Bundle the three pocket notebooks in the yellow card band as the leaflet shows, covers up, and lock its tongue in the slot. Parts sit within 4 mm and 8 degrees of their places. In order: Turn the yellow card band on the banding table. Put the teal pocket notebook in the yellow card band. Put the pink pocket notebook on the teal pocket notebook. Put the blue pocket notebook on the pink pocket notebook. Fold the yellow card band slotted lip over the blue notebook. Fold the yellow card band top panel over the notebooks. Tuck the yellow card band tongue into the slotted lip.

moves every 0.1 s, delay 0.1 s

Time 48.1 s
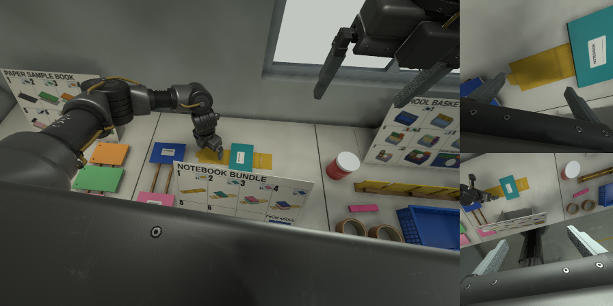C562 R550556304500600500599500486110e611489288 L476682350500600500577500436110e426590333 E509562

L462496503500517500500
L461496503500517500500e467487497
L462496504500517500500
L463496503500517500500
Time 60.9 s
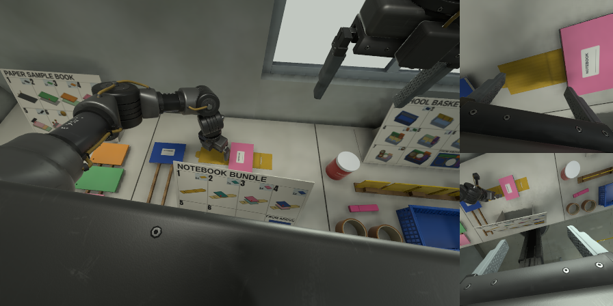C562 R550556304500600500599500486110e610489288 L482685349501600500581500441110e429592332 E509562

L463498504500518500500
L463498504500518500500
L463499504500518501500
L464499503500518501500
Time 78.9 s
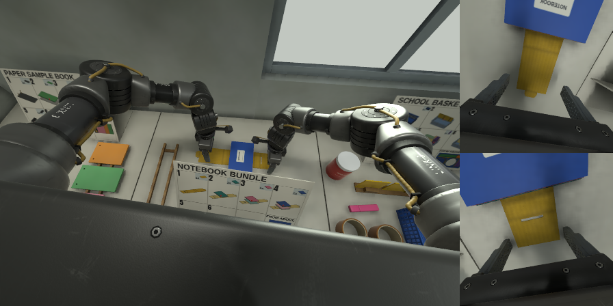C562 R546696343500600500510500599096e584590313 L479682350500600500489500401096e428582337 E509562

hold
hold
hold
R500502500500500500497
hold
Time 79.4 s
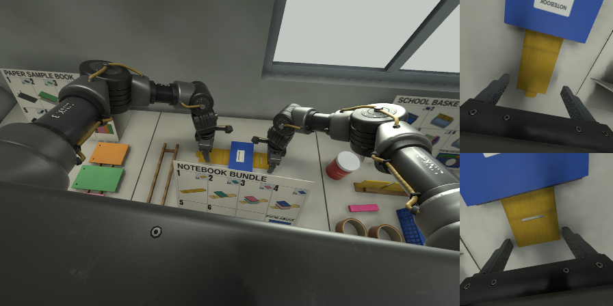C562 R545696343500600500510500599093e584591313 L479682350500600500489500401096e428582337 E509562

R501502500500500500497
hold
R501502500500500500497
hold
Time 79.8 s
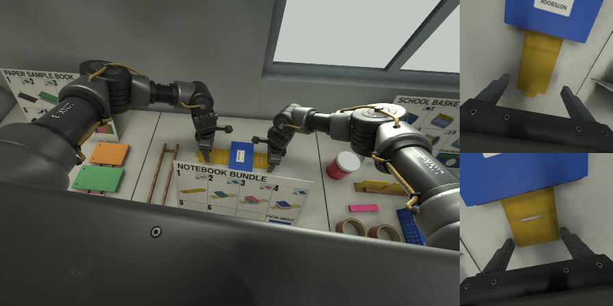C562 R546696343500600500510500599086e584591313 L479682350500600500489500401096e428582337 E509562

R500502500500500500497
hold
R500502499500500500497
hold
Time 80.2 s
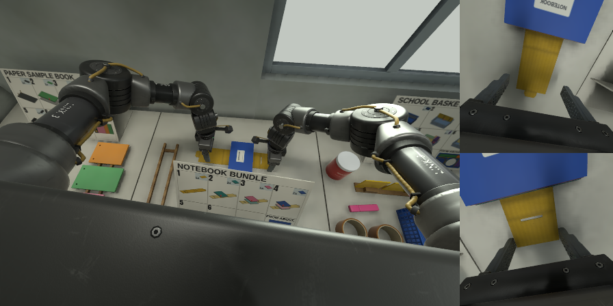C562 R546696343500600500510500599080e584590313 L479682350500600500489500401096e428582337 E509562

hold
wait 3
Re500505497
R500502500e503513492
Re504520488
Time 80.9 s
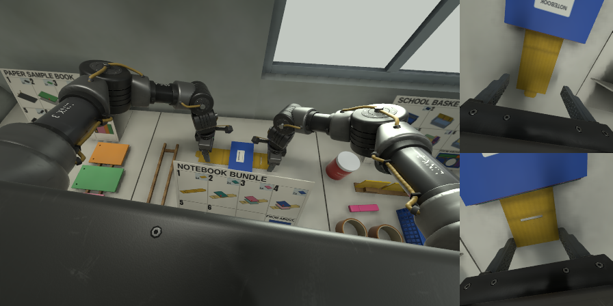C562 R546696343500600500510500599079e585591313 L479682350500600500489500401096e428582337 E509562

Re503522486
Re502522486
Re500521486
Re499521486
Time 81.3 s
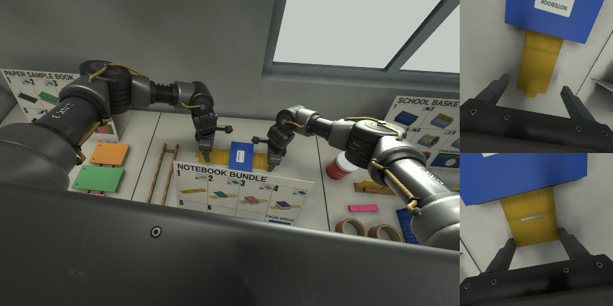C562 R545697343500600500510500600079e586599308 L479682350500600500489500401096e428582337 E509562

Re497520486
Re496520486
Re494520485
Re493519485
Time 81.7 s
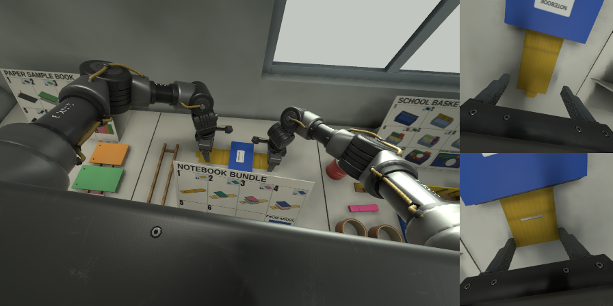C562 R546697343500600500510500600079e585607302 L479682350500600500489500401096e428582337 E509562

Re492518486
Re491517486
Re490517486
Re489516486
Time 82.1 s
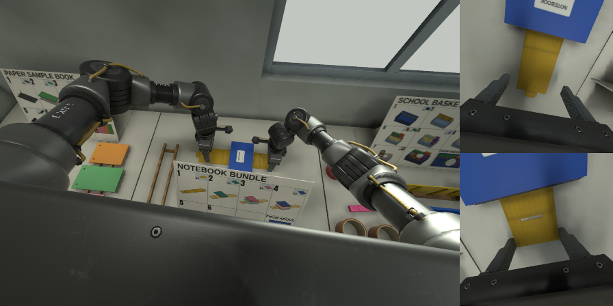C562 R546697343500600500510500600079e583615296 L479682350500600500489500401096e428582337 E509562

Re488516485
Re487515486
R499501500499501498500
R499499500499501496500
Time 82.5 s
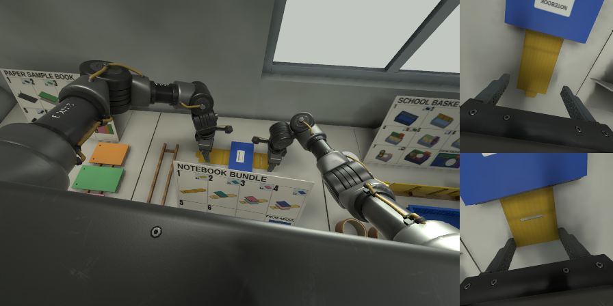C562 R546697343500600500510500599079e578621290 L479682350500600500489500401096e428582337 E509562

R499497500499501493500
R499494501499500491500e484496506
R499492501499500489500e479496507
R498491501499500488500e476496506
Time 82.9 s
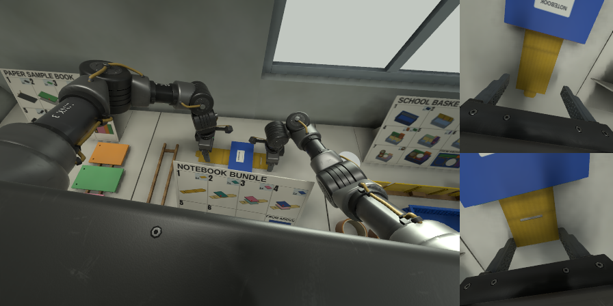C562 R546695343509600499511500599079e573621291 L478682350500600500489500401096e428582336 E509562

R497491501498500487500e475496505
R497491501498500487500e476496504
R497492501499500487500e479497502
R497492501499500487500e481497502
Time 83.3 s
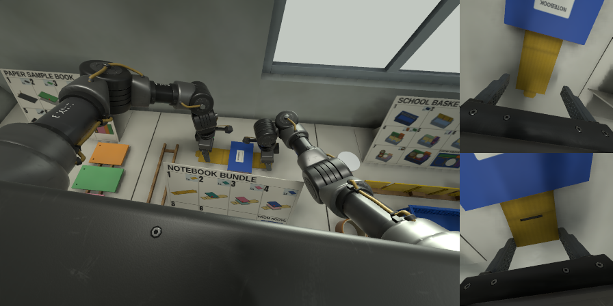C562 R545692343527596496511501599079e563619293 L479682350500600500489500401096e428582337 E509562

R496492500499500487500e482495504
R496492500499500487500
R496492501499500489500
R496493502499500490500
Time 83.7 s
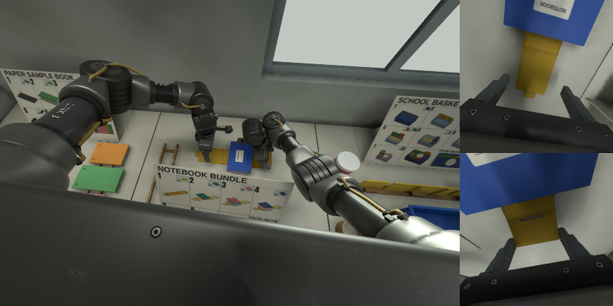C562 R544689343545589494512500599079e556617295 L478682350500600500489500401096e428582337 E509562

R497495501499500492500
R498496500500500493500
hold
hold
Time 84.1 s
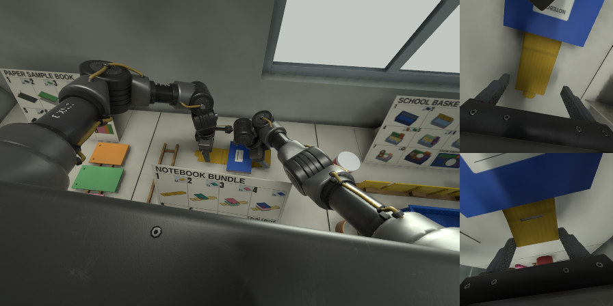C562 R543687343556583493512500599079e551613297 L479682350500600500489500401096e428582337 E509562

R500500500500500500500
hold
hold
R500500500500500500517
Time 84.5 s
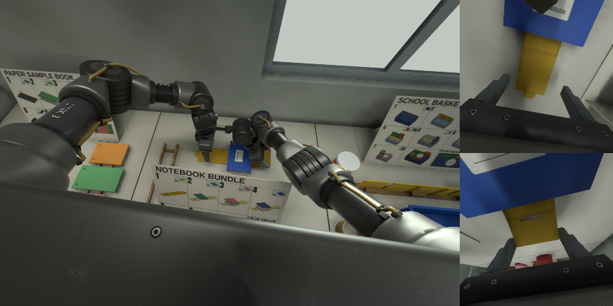C562 R542687343557582493512500599079e550613298 L479682350500600500489500401096e428582337 E509562

hold
hold
hold
hold
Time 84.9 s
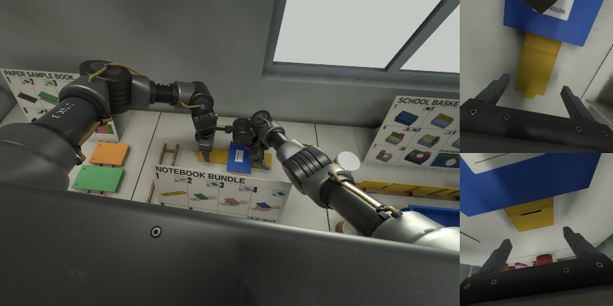C562 R543687343557582493512500599096e550613298 L479682350500600500489500401096e428582337 E509562

hold
Re499496502 L500499500
L500496500
Re498488502 L500491500e501492500
R500501500e498483502 L500487500e501487500
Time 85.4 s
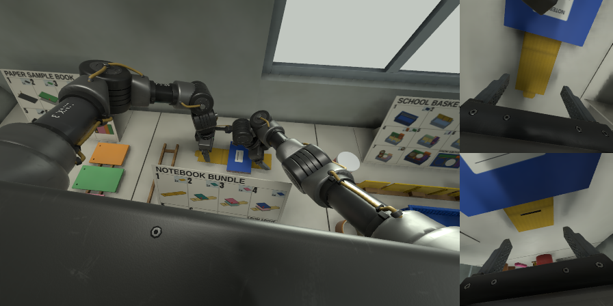C562 R542688343557582493512500599096e550612298 L478682350500600500489500401096e428582337 E509562

Re496479502 L500484500e501483500
R500500499e495482500 L500484499e501484500
Re495484500 L500485500e500485500
Re496488499 L500489500e500490500
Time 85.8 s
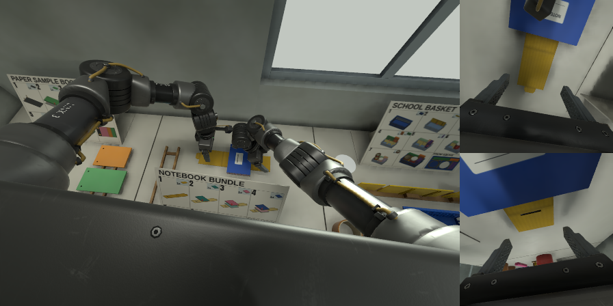C562 R542695343557582493512501599096e548612299 L479682350500600500489500401096e428583337 E509562

L500494500e501495500
hold
hold
hold
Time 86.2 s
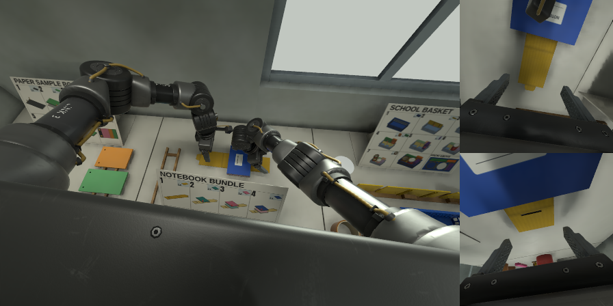C562 R542697343557582493512500599096e547611299 L479682350500600500489500401096e428582336 E509562

hold
R500501500501500503500
R500502500501501507500
R502504500501501510500
R502505500502500511500
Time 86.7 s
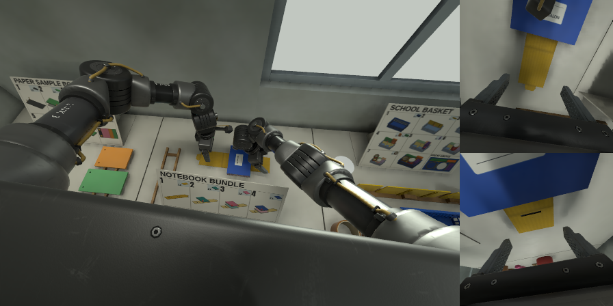C562 R543697343553585494512500599096e550612298 L479682350500600500489500401096e428582337 E509562

R502506500502500512500
R502506499501500513500 L500500499
R502506500501500513500
R502505499502500511500
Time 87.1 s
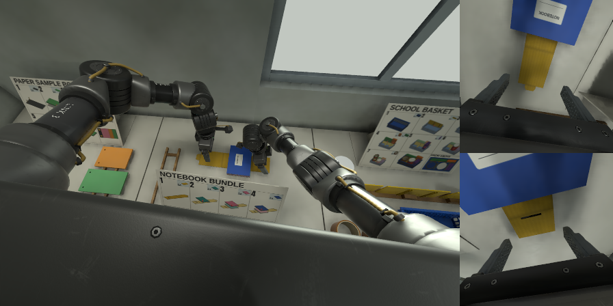C562 R543700343537593495512500599096e560617295 L479682350500600500489500401096e428582337 E509562

R501503499501500507500
hold
hold
hold
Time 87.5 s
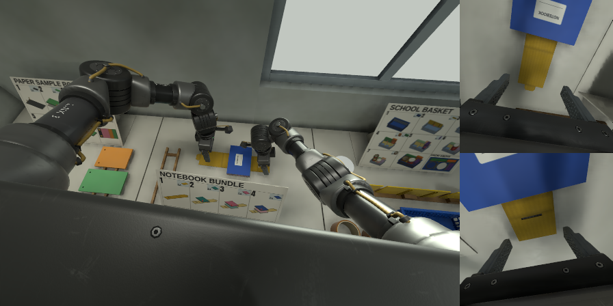C562 R543701343527596497512500599096e565619293 L478682350500600500489500401096e427582337 E509562

R500503500501501505500 L493501501
R502506500502501511500 L486502503
R503507500502501513500 L483502503
R502506500502500513500 L483501502500501500500
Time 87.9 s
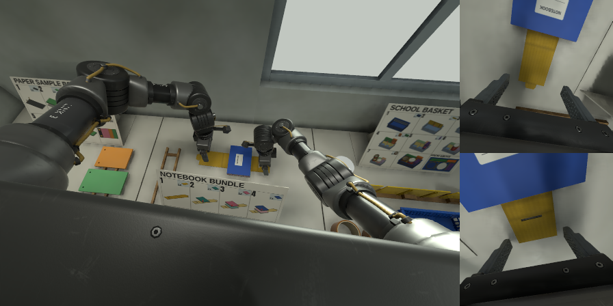C562 R544702343520598498513500599096e568621291 L476683351500600500489500401096e426582336 E509562

R501506499501500512500 L483501502
R501506499501500512500 L482501502
R500504500501500508500 L483501502
R501504500 L482502503
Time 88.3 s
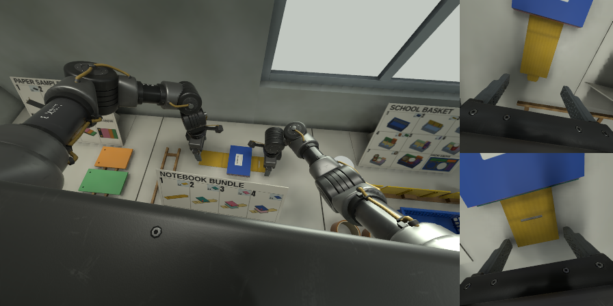C562 R544705343502600499513500599096e575623288 L469683351500600500488500401096e419582335 E509562

R500503500 L482502503500501500500
R500503501 L483501502
L490500501
hold
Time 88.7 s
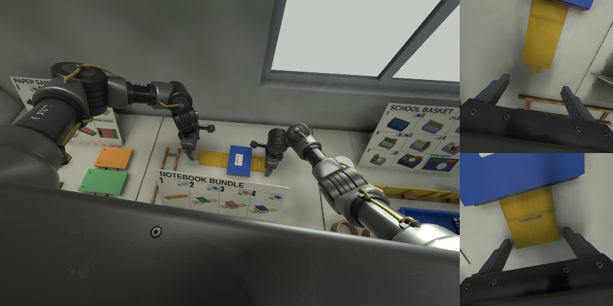C562 R545706343500600500513500599096e576623288 L461684353500600500487500401096e413581334 E509562

hold
hold
hold
hold
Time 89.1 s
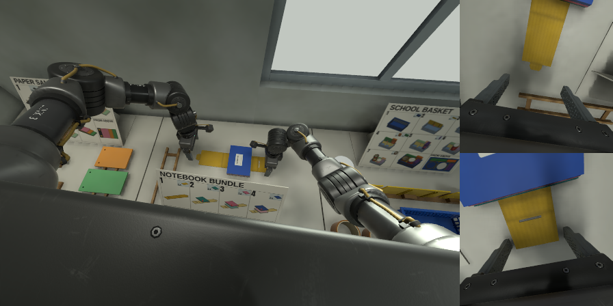C562 R544706343500600500513500599096e576623288 L460684353500600500487500401096e413581334 E509562

R500501499500500500497
hold
hold
R500501500500500500497
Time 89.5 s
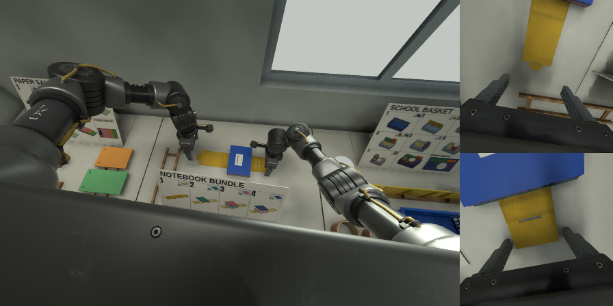C562 R545706343500600500513500599093e576623288 L460684353500600500487500401096e413581334 E509562

hold
R500501500500500500497
hold
R500501500500500500497
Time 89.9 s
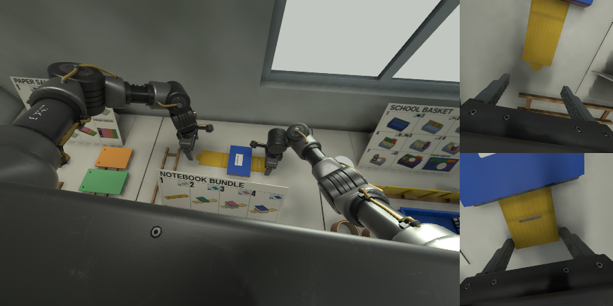C562 R545706343500600500513500599087e576623288 L460684353500600500487500401096e413581334 E509562

hold
R500501500500500500497
hold
R500501500500500500497
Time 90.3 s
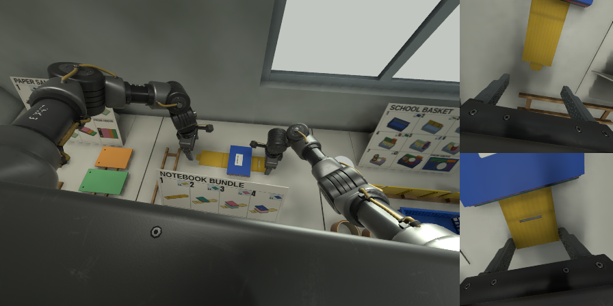C562 R544706343500600500513500599081e576623288 L460684353500600500487500401096e413581334 E509562

hold
R500501500500500500497
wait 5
Re496507491
Re492512485
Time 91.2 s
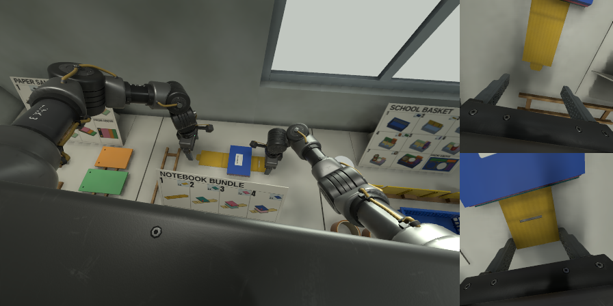C562 R544706343500600500513500599079e576623288 L460684353500600500487500401096e413581334 E509562

Re491513483
Re491511484
R500500499500500499500e491509487
R500496499499500495500e492504494
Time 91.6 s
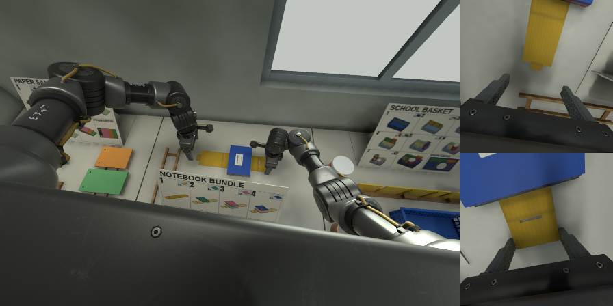C562 R545706343500600500513500599079e572628282 L460684353500600500487500401096e413581334 E509562

R500493499499500491500
R500491500499500490500
R499492501499500490500 L500500500
R499492501499500490500
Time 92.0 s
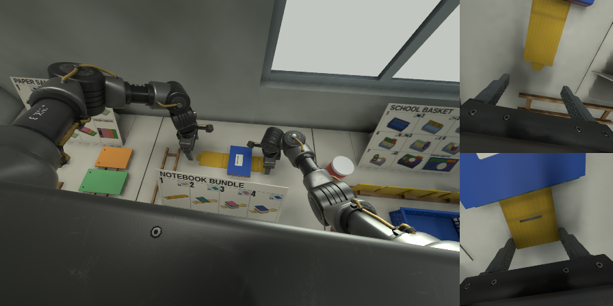C562 R545704343510599499513500599079e569629281 L460684353500600500487500401096e413581334 E509562

R498492500498500489500
R497492500498500490500
R496492501499500490500
R497493500499500490500
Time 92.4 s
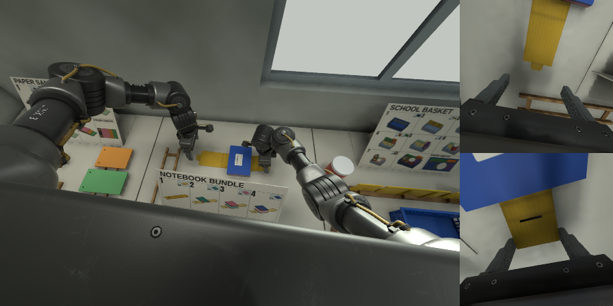C562 R544701343525597497513500599079e565626284 L460684353500600500487500401096e413581334 E509562

R497493501499500490500
R496493501498500490500
R496493501498500490500
R495494501499500490500
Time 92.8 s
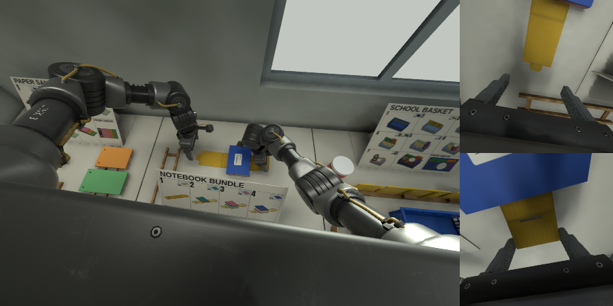C562 R543699344540592495514500599079e560623289 L460684353500600500487500401096e413581334 E509562

R496495500499500490500
R496494500498500490500
R495494500498500490500
R494494500498499490500
